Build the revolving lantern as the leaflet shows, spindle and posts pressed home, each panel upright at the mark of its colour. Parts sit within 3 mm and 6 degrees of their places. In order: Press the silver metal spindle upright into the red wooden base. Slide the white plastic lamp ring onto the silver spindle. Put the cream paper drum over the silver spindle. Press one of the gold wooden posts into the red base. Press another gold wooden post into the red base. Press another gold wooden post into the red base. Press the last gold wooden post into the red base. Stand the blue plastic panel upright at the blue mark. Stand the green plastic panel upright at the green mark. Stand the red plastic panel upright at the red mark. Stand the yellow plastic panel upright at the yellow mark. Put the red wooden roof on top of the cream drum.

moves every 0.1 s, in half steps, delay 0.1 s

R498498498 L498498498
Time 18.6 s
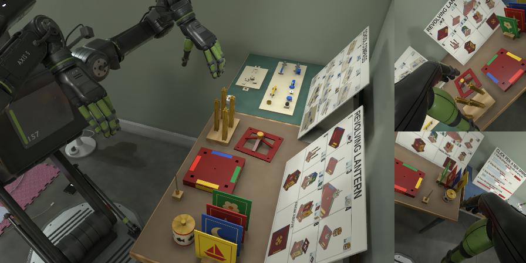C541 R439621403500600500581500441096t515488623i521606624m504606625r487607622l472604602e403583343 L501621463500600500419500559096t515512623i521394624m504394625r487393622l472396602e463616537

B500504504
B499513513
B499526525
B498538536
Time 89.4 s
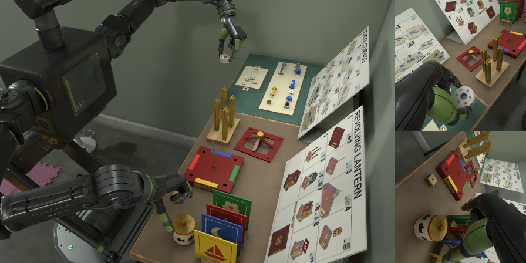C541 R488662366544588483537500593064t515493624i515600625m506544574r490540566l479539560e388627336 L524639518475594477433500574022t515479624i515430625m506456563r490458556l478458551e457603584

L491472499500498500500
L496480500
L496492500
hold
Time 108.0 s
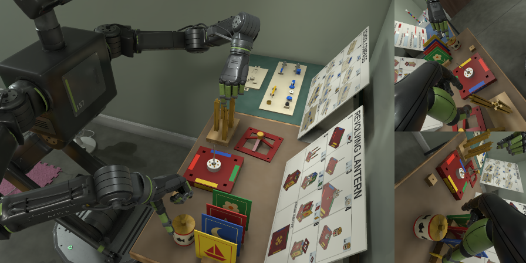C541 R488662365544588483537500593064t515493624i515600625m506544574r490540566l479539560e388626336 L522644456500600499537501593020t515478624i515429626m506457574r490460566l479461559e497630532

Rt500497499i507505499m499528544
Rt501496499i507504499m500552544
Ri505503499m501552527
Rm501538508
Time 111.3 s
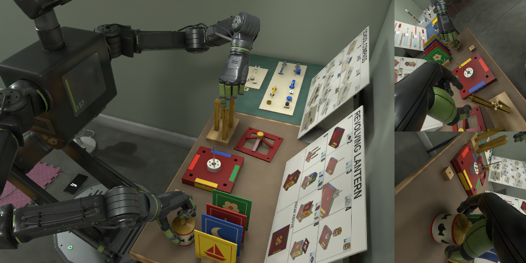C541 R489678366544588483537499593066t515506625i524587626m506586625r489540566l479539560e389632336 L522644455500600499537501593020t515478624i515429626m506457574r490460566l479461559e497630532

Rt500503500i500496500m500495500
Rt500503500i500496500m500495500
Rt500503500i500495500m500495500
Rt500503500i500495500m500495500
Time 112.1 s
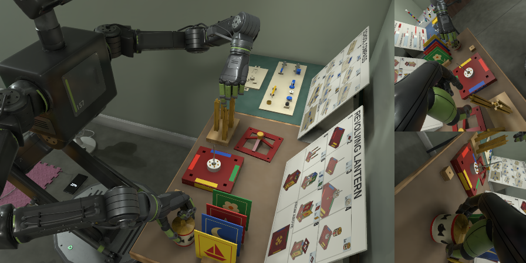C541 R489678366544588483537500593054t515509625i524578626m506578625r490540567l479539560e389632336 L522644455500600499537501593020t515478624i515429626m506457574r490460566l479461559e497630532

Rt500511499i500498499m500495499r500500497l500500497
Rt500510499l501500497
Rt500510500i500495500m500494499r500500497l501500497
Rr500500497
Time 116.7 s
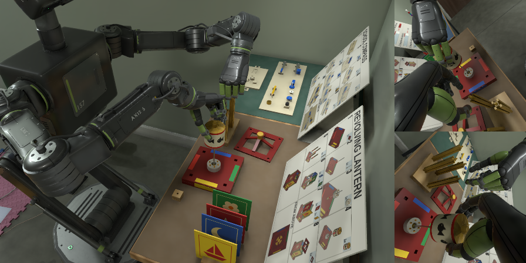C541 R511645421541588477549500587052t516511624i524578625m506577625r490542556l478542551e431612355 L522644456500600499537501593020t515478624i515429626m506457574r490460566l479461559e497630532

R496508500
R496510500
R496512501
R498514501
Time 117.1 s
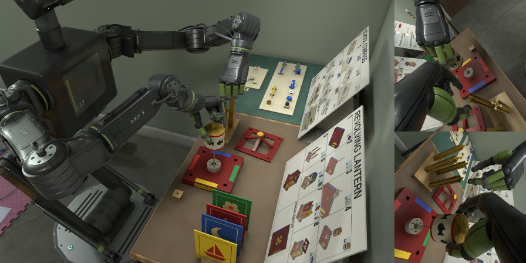C541 R510648421542588477549499587052t516511624i524578625m506577625r490542556l478542551e431614355 L522644456500600499537501593020t515478624i515429626m506457574r490460566l479461559e497630532

R499516503
R498516501
R496516500
R496514500
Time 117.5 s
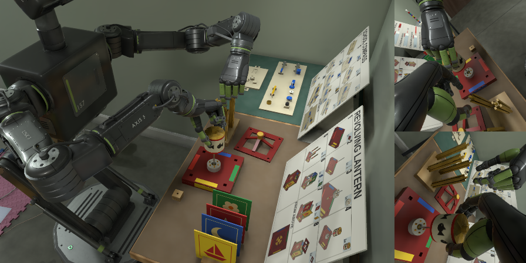C541 R511652422542588477549499587052t516511624i524578625m506577625r490542556l478542551e431616355 L522644456500600499537501593020t515478624i515429626m506457574r490460566l479461559e497630532

R498514501
R498512501
R497510499
R497506499
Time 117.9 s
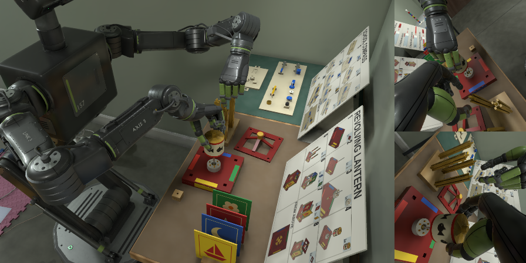C541 R510655422542588477549499587052t516511624i524578625m506577625r490542556l478542551e431618354 L522644456500600499537501593020t515478624i515429626m506457574r490460566l479461559e497630532

R498504501
hold
hold
Ri498495500r500501500
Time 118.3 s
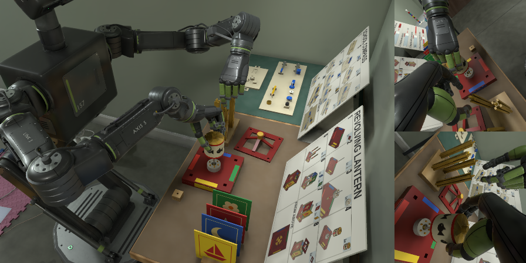C541 R510656422542588477549499587052t516511624i524578625m506577625r490542556l478542551e431618354 L522644456500600499537501593020t515478624i515429626m506457574r490460566l479461559e497630532

hold
hold
R497500499
R499502496
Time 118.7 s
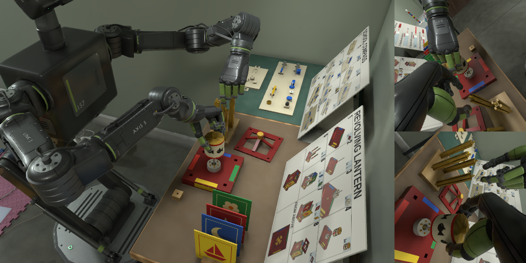C541 R510656422542588477549499587052t516511624i523578626m506577625r490543556l478542551e431618354 L522644456500600499537501593020t515478624i515429626m506457574r490460566l479461559e497630532

R499504496
R499504496
R499504496
R497502499
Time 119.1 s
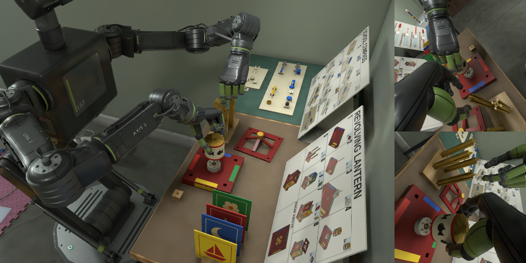C541 R511657421542588477549499587052t516511624i523578626m506577625r490543556l478542551e430619354 L522644456500600499537501593020t515478624i515429626m506457574r490460566l479461559e497630532

R497502499
R497504499
hold
Rt499509500i500495499
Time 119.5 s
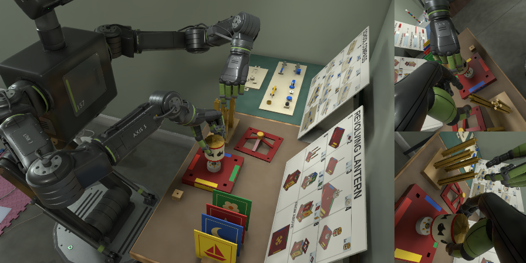C541 R511658421542588477549499587052t516511624i523578626m506577625r490543556l478542551e430620354 L522644456500600499537501593020t515478624i515429626m506457574r490460566l479461559e497630532

hold
hold
R498500501
R498502501
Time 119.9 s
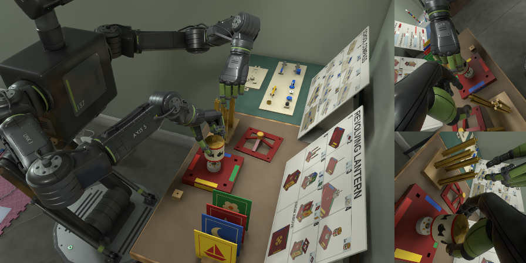C541 R511658421542588477549499587052t515510625i523578625m506576625r490543556l478542551e430620354 L522644456500600499537501593020t515478624i515429626m506457574r490460566l479461559e497630532

R496504501
R496504501
R498502501
R498502501
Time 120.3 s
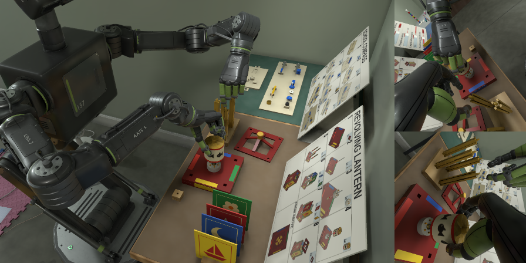C541 R510659421542588477549499587052t515510625i523578625m506576625r490543556l478542551e430620354 L522644456500600499537501593020t515478624i515429626m506457574r490460566l479461559e497630532

R498504501
R498504501
hold
hold
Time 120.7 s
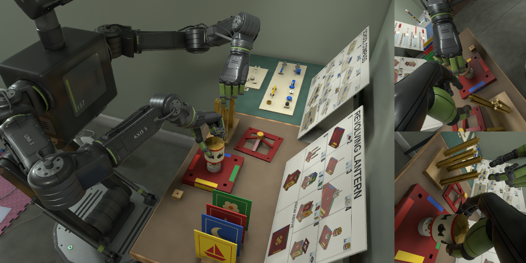C541 R511661421542588477549499587052t515510625i523578625m506576625r490543556l478542551e430621354 L522644456500600499537501593020t515478624i515429626m506457574r490460566l479461559e497630532

Rt501510499
hold
hold
R498498501
R498500501
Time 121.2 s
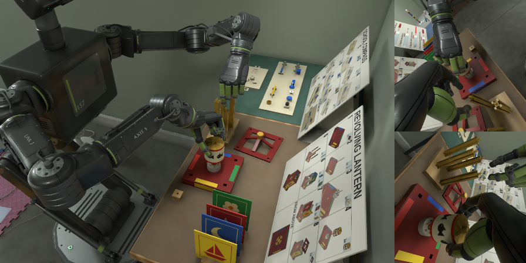C541 R511661421542588477549499587052t515510624i523578625m506576625r490543556l478542551e430621354 L522644456500600499537501593020t515478624i515429626m506457574r490460566l479461559e497630532

R498502501
R497502499
R497502499
R498500501
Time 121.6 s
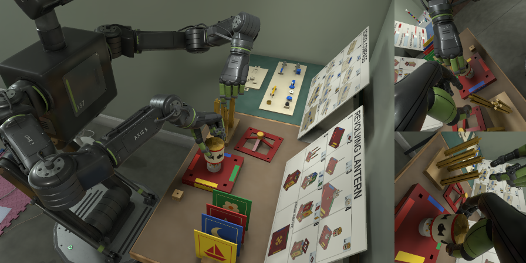C541 R511661421542588477549499587052t515510624i523578625m506576625r490543556l478542551e430621354 L522644456500600499537501593020t515478624i515429626m506457574r490460566l479461559e497630532

hold
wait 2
Rt500505500i500498500m500498500
Rt500499500i500499500m500499500
Rt500498500i500502500m500502500
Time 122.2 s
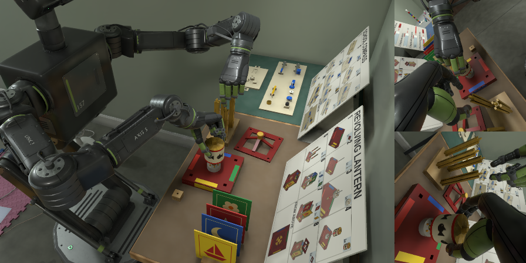C541 R511661421542588477549499587053t515510624i523578625m506577625r490543556l478542551e431621354 L522644456500600499537501593020t515478624i515429626m506457574r490460566l479461559e497630532

Rt500496500i500504500m500504500
Rt500491500i500513500m500515500r500499502l500499501
Rt500490500i500514500m500515500r500500504l501497503
Rt500495500i500510500r500499504l500499504
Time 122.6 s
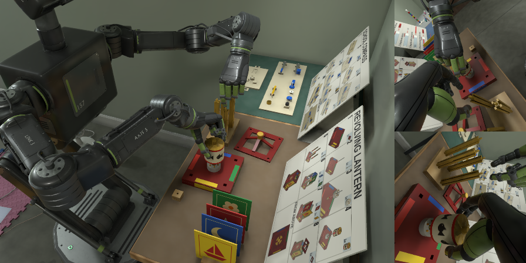C541 R511662421542588477549499587068t515503624i523586626m506586626r490542557l478541551e431621354 L522644456500600499537501593020t515478624i515429626m506457574r490460566l479461559e497630532

Rr500497504l500499503
Rm500501500r500498504l501499506
Rt500501500r500498504
Rr500500502
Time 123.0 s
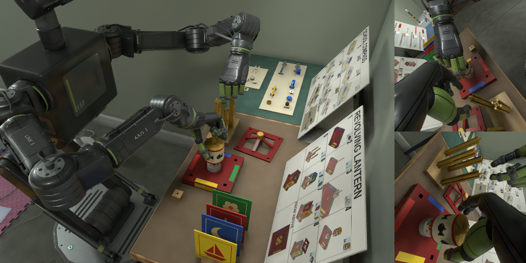C541 R511661422542588477549499587078t515500624i523593626m506593625r490540563l478539557e431621354 L522644456500600499537501593020t515478624i515429626m506457574r490460566l479461559e497630532

Rr500500502
hold
R497494499r500500502
R497484499
R497472499
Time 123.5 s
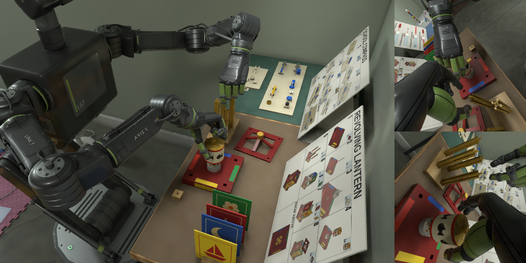C541 R511661421542588477549499587078t515501624i523593626m506593625r490540566l479539559e431621354 L522644456500600499537501593020t515478624i515429626m506457574r490460566l479461559e497630532

R499464498
R499460498
R499458498e501474504
R498460490501500502500t500502500m500499500
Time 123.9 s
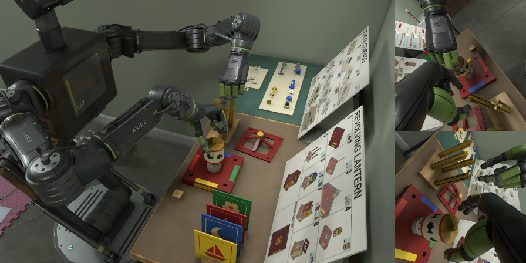C541 R511653421542588477549499587078t515501624i523593626m506593625r490540566l479539559e431618354 L522644456500600499537501593020t515478624i515429626m506457574r490460566l479461559e497630532

R497464475501498504500t500507501i500498500m500497500r500501498l500501499
R495470459502496506500t500505500i500496500m500495500r500501500l500501500
R493474445502494506500t500504500m500495500
R491482439503494507500i500501500m500498500r500500501l500500501
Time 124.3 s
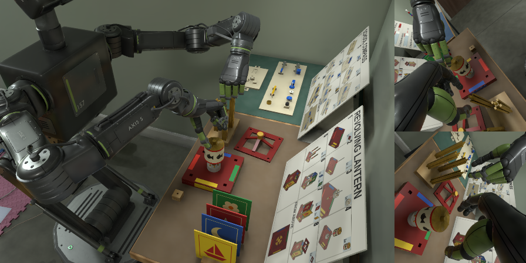C541 R510647415540589479547500588069t515506625i523590626m506590625r490541565l479540559e428614353 L522644456500600499537501593020t515478624i515429626m506457574r490460566l479461559e497630532

R492486436503494507500t500504500i500498500m500497500r500500499l500499500
R493492440502494506500t500503500i500496500m500495500r500499500
R494496447502496506500t500509500i500489500m500494500
R495498450502496506500t500510500i500489500m500489500r500500501
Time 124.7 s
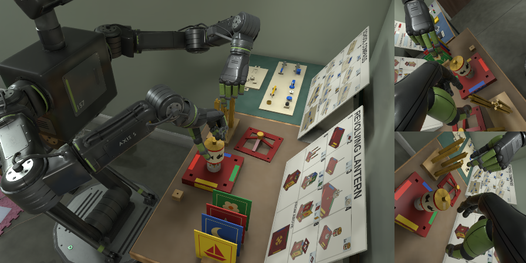C541 R509645402537591482543500590062t515509625i523587626m506585626r490540566l479539559e422616348 L522644456500600499537501593020t515478624i515429626m506457574r490460566l479461559e497630532

R495496450i500490500m500495500e486500491
R497498449501498504500t500499500i500500499m500499500
R500498446501498504500t500504499i500497499m500497499r500500499
R502500445501496504500t500503500i500495500m500494500r500500499
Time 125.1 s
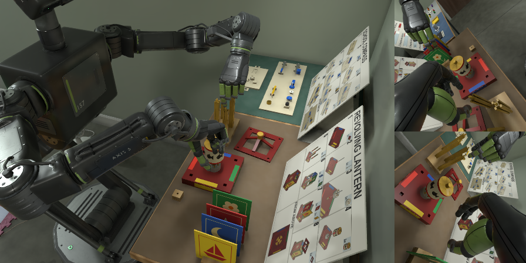C541 R508644391534593485541500591048t515516625i523578625m506579626r490540566l479539559e419617346 L522644456500600499537501593020t515478624i515429626m506457574r490460566l479461559e497631532

R500502446501496504500i500496501m500495500r499500500
R498502447501498504500t500504500i500496500m500495500r500500501
R498502447501498504500t500504500i500495500m500495500
R500502446t500504500i500494500m500495500
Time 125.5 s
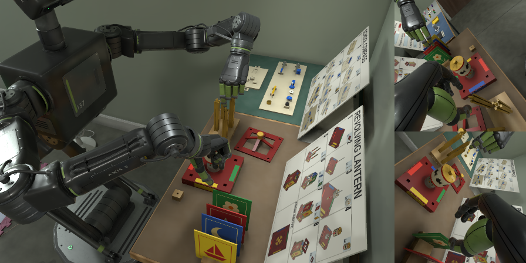C541 R509645379532594487539500592037t515521624i523573625m506572625r490540566l478539559e417619345 L522644456500600499537501593020t515478624i515429626m506457574r490460566l479461559e497630532

R503502447501498504500t500504500m500495500
R505502447t500504500i500495500m500495500e503496503
R505502447499498503500t500505500i500495500m500495500
R503504449499500503500t500505500i500495500m500495500
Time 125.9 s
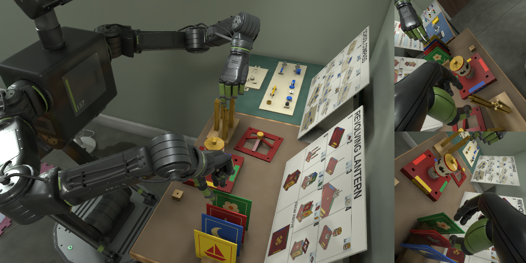C541 R510646367530595488538499593026t515526625i523566626m506566625r490540566l479539559e417619345 L522644456500600499537501593020t515478624i515429626m506457574r490460566l479461559e497630532

R503506458501500502500t500505500m500497500 L498498501
R502504467t500502499r500500499
R501502476t500506498i500496499m500497499r500500498l500501499
R501500487t500502499i500498499m500499499r500500499l501500500
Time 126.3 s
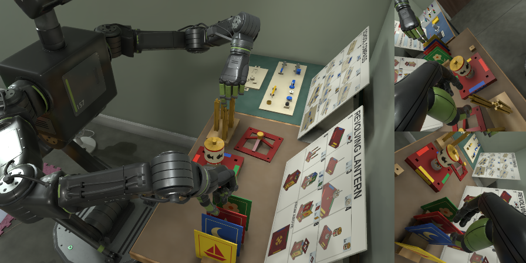C541 R510648358529595489537500593017t515531624i523562626m506562625r490540566l479539559e419619346 L522644455500600499537501593020t515478624i515429626m506457574r490460566l479461559e497630532

R500498496t500505499i500497499m500497499r500500498l501500499
Rt500506499i500497499m500497499r500500497l501500497
hold
Rr500500497
